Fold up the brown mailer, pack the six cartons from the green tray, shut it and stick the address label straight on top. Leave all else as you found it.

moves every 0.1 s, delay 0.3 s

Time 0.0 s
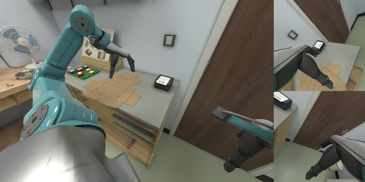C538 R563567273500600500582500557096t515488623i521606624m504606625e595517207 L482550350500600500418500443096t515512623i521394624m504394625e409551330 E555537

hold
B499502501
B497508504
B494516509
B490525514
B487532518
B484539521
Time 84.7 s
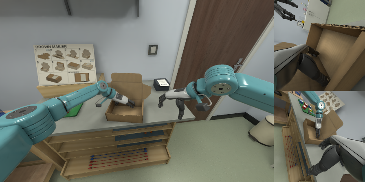C535 R538581325500600501433499574085t515497624i521597625m504597625e619550279 L479613371509589544402500518096t515512623i521396625m504394625e425559292 E493534

hold
hold
hold
hold
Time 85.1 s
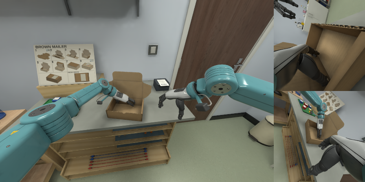C535 R538581325500600501433499574085t515497624i521597625m504597625e619550279 L479614374510589544402501522096t515512623i521396625m504394625e436559294 E493534

R500501499
hold
R501501499
hold
R500500500
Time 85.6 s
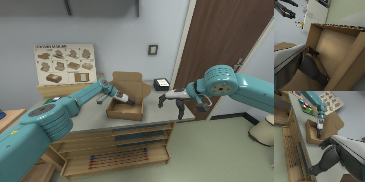C535 R538581325500600501433499574085t515497624i521597625m504597625e619550279 L479614374510589544402500521096t515512623i521396625m504394625e435559294 E493534

hold
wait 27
R517500493500488500500 L499486496
R535500486500476500500 L498471491e466483498
R544499483500471500500 L495457486e459474496
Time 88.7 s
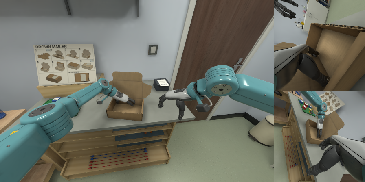C535 R538581325500600501433499574085t515497624i521597625m504597625e620550278 L479614374510589544402500521096t515512623i521396625m504394625e435559294 E493534

R540499484500473500500 L493452482500499500500i500499500m500501500
R525500491500482500500 L486456480498494498500
L480463478497487497500t500498501i500501501m500503500
R501500499 L472476474496477495500e447475475
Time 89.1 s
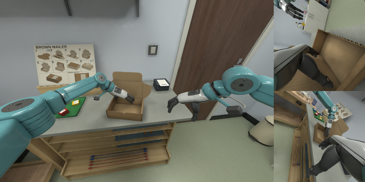C535 R553581319500600501411499545085t515497624i521597625m504597625e628548263 L477598369509589545402500521096t515512623i521395625m504394625e419550292 E493534

L466486471495469493500t500496501i500504501m500502500e446473468
L463492470494464492500t500495501i500501500e452468463
L463493470494464491500t500490502i500502500m500502500
L464493470494465491500t500498500i500499499m500504500
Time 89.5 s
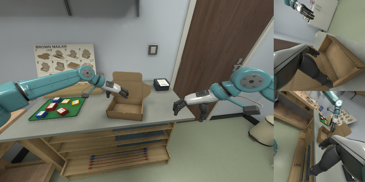C535 R556581318499600501408499539085t515497624i521597625m504597625e629548261 L468588360502590543400504496096t515510624i521397625m504396625e404542286 E493534

L465494470493465491500t500492501i500499500m500503500
L464493471493464492500t500501499i500496498m500503500
L463493472494463492500t500499499i500497498m500505500
L462492472494463492500
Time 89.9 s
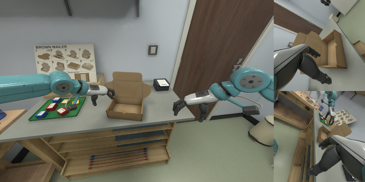C535 R556582318500600501408499540085t515497624i521597625m504597625e629548262 L449584346493594533420514441085t515503625i521404627m504400625e384528267 E493534

L461492472494463492500t500498500i500499498m500505500e483500471
L461492472494463492500t500496501i500500499m500501500e486500473
L461493471493462492500t500486501i500501500m500504500e488501475
L460493471493462493500t499499500i500496499m500502500e490500477
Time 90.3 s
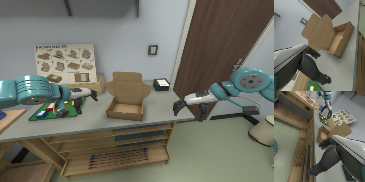C535 R556582318500600501408499540085t515497624i521597625m504597625e629548262 L433581334490597520463515408082t516501624i521404627m504405625e375528254 E493534

L460494471493463493500t499499499i500503499m500504500
L460493471493463493500i500502500m500501500
L462494472493464493500t501485500i500506502m500505500
L474496482495476495500t500501500i501501499m500502500
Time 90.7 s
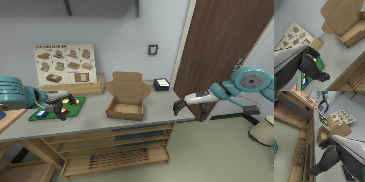C535 R556581318500600501408499540085t515497624i521597625m504597625e629548261 L419579323493599509510510401074t515495625i521403626m504408625e371529246 E493534

L490498493t500504500
Lt500506500i500501499
Lt500503500i500503500
Li500503500
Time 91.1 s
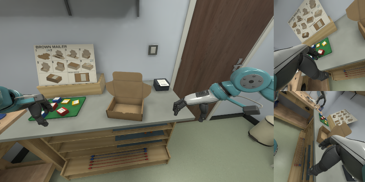C535 R556582318500600501408499540085t515497624i521597625m504597625e629548262 L406577313501600501549500413066t515491625i521409626m504411625e368531238 E493534

hold
hold
L500500499
hold
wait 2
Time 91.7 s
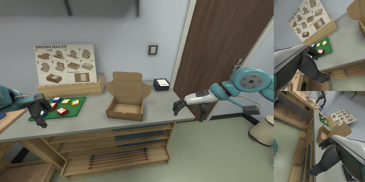C535 R556582318500600501408499540085t515497624i521597625m504597625e629548262 L406577313500600500549500413069t515496625i521411625m504411625e368531238 E493534

B502502498
B508509492
B517519482
B526529473
B534537466
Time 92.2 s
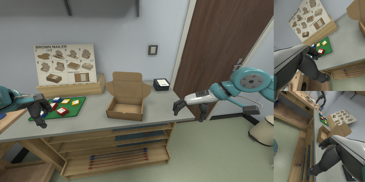C535 R555582318500600501408499540085t515497624i521597625m504597625e628548262 L406576313500600500549500413069t515496625i521411625m504411625e366531239 E493534

B538542461
B540544458
B540543459
B537540463
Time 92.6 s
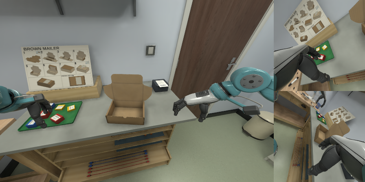C535 R556582318500600501408499540085t515497624i521597625m504597625e629548262 L406576313500600500549500413069t515496625i521411625m504411625e367531238 E493534

B531534468
B523525475
B514515485
B505506494
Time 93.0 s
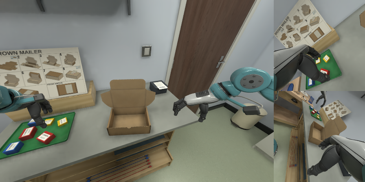C535 R556582318500600501408499540085t515497624i521597625m504597625e629548261 L406577313500600500549500413069t515496625i521411625m504411625e368531238 E493534

hold
L501499499
hold
hold
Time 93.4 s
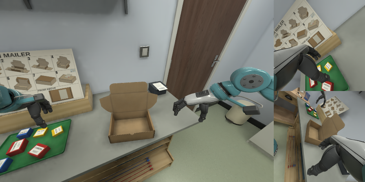C535 R556582318500600501408500540085t515497624i521597625m504597625e629548261 L406577313500600500549500413069t515496625i521411625m504411625e368530237 E493534

hold
hold
E503501
E521506
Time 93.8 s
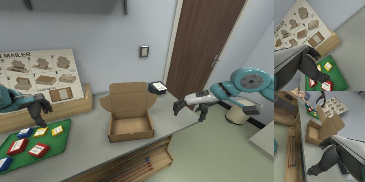C535 R556582318500600501408499540085t515497624i521597625m504597625e629548262 L406576313500600500549500413069t515496625i521411625m504411625e368531238 E493534

E551514
E584523
E605529
E608530
E592526
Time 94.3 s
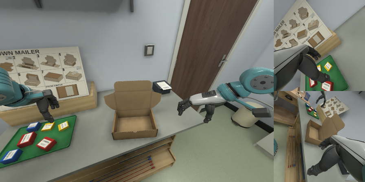C536 R563581313500600501412499547085t515497624i521597625m504597625e631548251 L414576320500600500542500409069t515496625i521411625m504411625e369530249 E497535

E560517
hold
hold
hold
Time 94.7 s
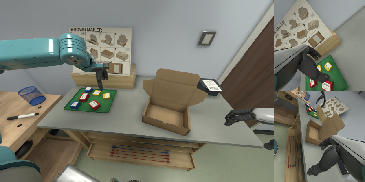C544 R595578275500600501444499583085t515497624i521597625m504597625e627545188 L466573350500600500495500400069t515496625i521411625m504411625e393527308 E525543

hold
hold
hold
L484506501500487500500t500499500i500501500m500501500
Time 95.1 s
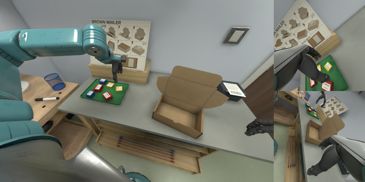C545 R598578268500600501449499586085t515497624i521597625m504597625e624544179 L475573352500600500488500401069t515496625i521411625m504411625e399527315 E529544

L467512501500474500500t500497500i500503500
L459515502500468500500t501486500i500510500m500505500
L459514502500468500500t500497500i500503500m500504500
L459514502500468501500t500496500i500504500
L459515501500468501500t500502500i500499500m500502500
